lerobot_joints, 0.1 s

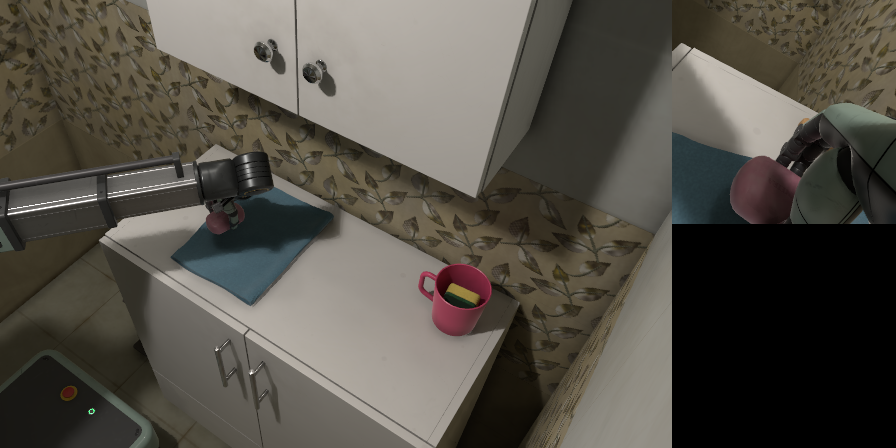R joints 41 91 141 138 34 -107 -112, 574 -335 73, 0 0 -100, 24 97 0, 50, tips 15 14 124, 24 79 125, 6 78 125, -10 42 56. Torso joints 649. Camera -49 -1029 1098, 55 35 -76, 56 -83 2
{"j1.pos": 40.9, "j2.pos": 90.6, "j3.pos": 141.5, "j4.pos": 138.0, "j5.pos": 33.9, "j6.pos": -106.6, "j7.pos": -112.0, "grip.pos": 52, "thumb_x.pos": 15.4, "thumb_y.pos": 13.9, "thumb_z.pos": 124.3, "index_x.pos": 23.9, "index_y.pos": 78.6, "index_z.pos": 125.2, "middle_x.pos": 6.2, "middle_y.pos": 78.5, "middle_z.pos": 125.2, "ring_x.pos": -10.1, "ring_y.pos": 42.0, "ring_z.pos": 56.2, "t1.pos": 649.3}

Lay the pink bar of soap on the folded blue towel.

{"j1.pos": 42.8, "j2.pos": 89.4, "j3.pos": 161.1, "j4.pos": 157.7, "j5.pos": 34.4, "j6.pos": -104.0, "j7.pos": -110.2, "grip.pos": 36, "thumb_x.pos": 16.4, "thumb_y.pos": 31.7, "thumb_z.pos": 121.4, "index_x.pos": 23.4, "index_y.pos": 69.4, "index_z.pos": 124.2, "middle_x.pos": 6.5, "middle_y.pos": 69.4, "middle_z.pos": 123.3, "ring_x.pos": -10.1, "ring_y.pos": 42.1, "ring_z.pos": 56.1, "t1.pos": 649.4}
